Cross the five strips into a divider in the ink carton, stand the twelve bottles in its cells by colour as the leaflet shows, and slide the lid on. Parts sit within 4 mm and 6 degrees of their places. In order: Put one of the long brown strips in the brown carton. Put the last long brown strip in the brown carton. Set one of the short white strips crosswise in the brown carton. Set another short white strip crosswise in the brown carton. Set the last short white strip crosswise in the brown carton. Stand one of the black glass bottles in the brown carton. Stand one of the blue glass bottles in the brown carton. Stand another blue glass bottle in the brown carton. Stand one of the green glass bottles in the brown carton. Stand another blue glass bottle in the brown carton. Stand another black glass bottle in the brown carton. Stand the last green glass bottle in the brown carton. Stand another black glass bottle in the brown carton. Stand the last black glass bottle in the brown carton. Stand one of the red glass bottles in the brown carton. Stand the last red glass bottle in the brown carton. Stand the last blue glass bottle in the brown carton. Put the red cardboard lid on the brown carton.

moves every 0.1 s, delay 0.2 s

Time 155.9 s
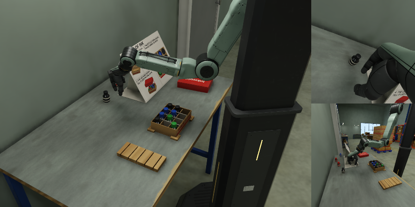C534 R447680547501600500444501583020t520529649i520584650m508552589r487548580e554629510

R470510534501496502500
R478509527
R486507519500499501500
R493503509
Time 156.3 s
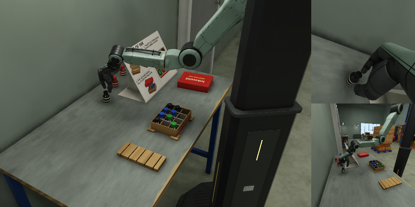C534 R432684562501600500438500579020t520529649i520584650m508552589r487548580e538619518

hold
R501501499
hold
hold
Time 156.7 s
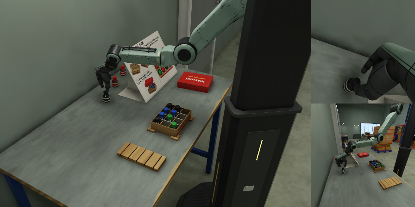C534 R429685565501600500438501578020t520529649i520584650m508552589r487548580e533615522

hold
R500506500
R501512499
R501514499
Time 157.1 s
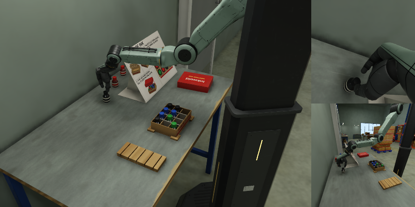C534 R429686565500600500438500578020t520529649i520584650m508552589r487548580e533615522

R500512499
R500507500
hold
hold
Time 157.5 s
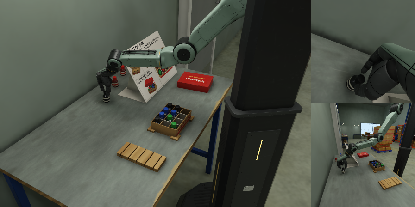C534 R429691565500600500438500578020t520529649i520584650m508552589r487548580e532615522

hold
Rt500502500i500497500
R500501500t500505500i501494500
hold
Rt500504500i501494500
Rt499504500i500494500
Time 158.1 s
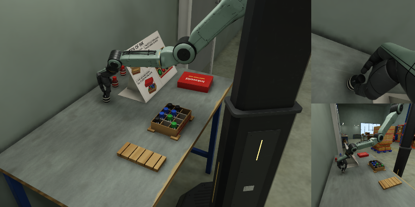C534 R429692565500600500438500578017t520531649i520581650m508552589r487548580e532614522

Rt499504500i500494500
Rt500499500i501494500
Rt501505498i501494498r500500499
Rt502511497i502489496m500500497r500500497
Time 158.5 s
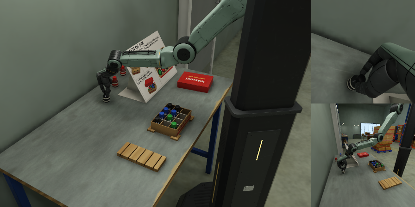C534 R429692565500600500438500578010t519535649i521575651m508552589r487548580e532614522

Rt502518495i502487495m500500496r500500496
Rt501516496
R501498499t501516496i502486496m500500496r500500496
R503494497m500500496
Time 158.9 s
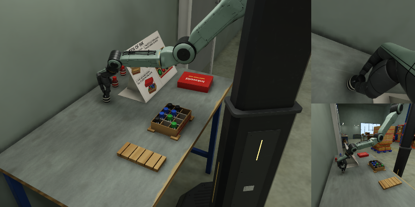C534 R429692565500600500438500578008t520535648i521573650m508552587r487548577e532614522

R506490492t502515496i502486495m500500496r500500497
R512488484500501500500i502485495m500500496r500501497
R518488477
R525487472500502500500m500500496r500501497
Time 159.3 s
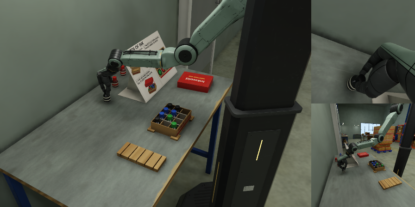C534 R430690563500600500438500578008t519536648i521573650m508553582r487548573e534617521

R531485470500503500500
R537485473500503499500m500501497r500501497
R541485477500504499500
R544486479499504499500
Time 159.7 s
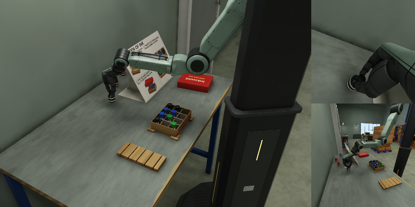C534 R441683552499600500440499580008t519536648i521573650m508553578r487549570e547625514

R545487481499504499500r500502499
R546488482500504499500
R546489482500505499500
R546491481499505499500
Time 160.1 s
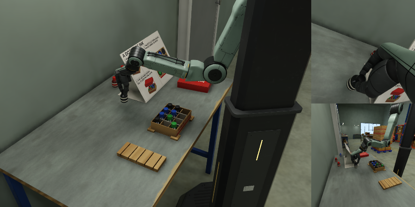C534 R459677542499600500445499584008t520536648i521573650m508554576r486551568e565633508

R546492481499505498500
R547493481500506498500
R547494480500506499500
R546495480500506499500
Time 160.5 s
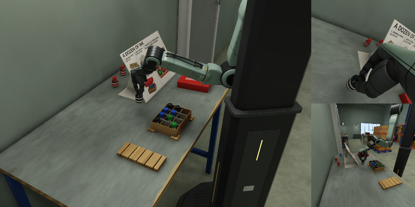C534 R480672533499600500451499587008t520536648i521573650m508554576r486552567e583636505

R546496480499507499500
R546497479499507499500
R546498479500507499500
R546501479500507498500
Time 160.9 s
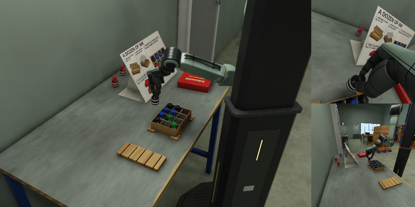C534 R501670524499600500460499592008t520536648i521573650m508554576r486552567e600637505

R545504480499506498500
R539508483499505499500
R531512486499503499500
R519515491
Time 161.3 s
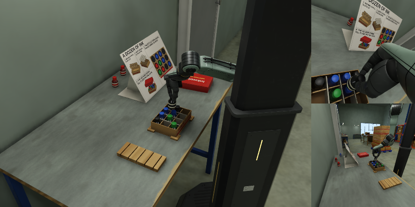C534 R521670515499600501469499595008t520536648i521573650m508554576r486552567e614634511

R509517496
R503512498
hold
hold
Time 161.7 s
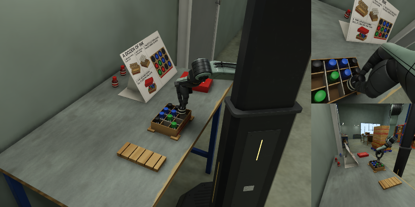C534 R530676511499600501472499596008t520536648i521573650m508554576r486552567e621632517

hold
R500504500
R499508500501501500500
R499509500
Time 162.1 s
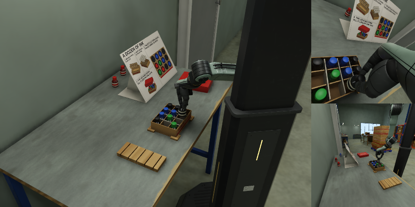C534 R530677511500600500472500596008t520536648i521573650m508554576r486552567e621632517

R500509500500500500500
R501512500
R500513500
R500513500
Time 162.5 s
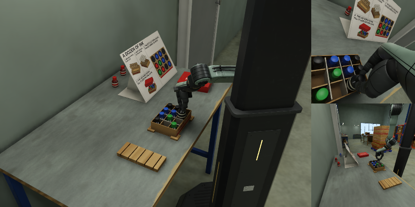C534 R530681511500600501473499596008t520536648i521573650m508554576r486552567e621632517

R500514500
R500514500
R500512500
R500507500
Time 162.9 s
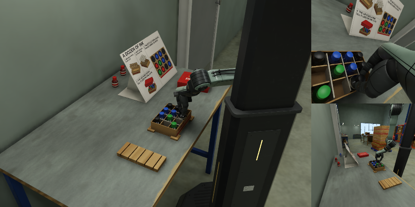C534 R530687511500600501473499596008t520536648i521573650m508554576r486552567e621632517

hold
hold
R500501500t502511497i502489497
Rt501504499i501496499
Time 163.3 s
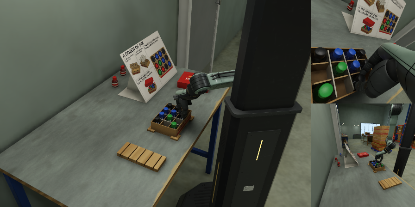C534 R530691511500600501473499596008t520536648i521573650m508554576r486552567e621632517

Rt500499500i500501500
hold
Rt500499500
Rt500499500i500501500
Rt500497500i500503500
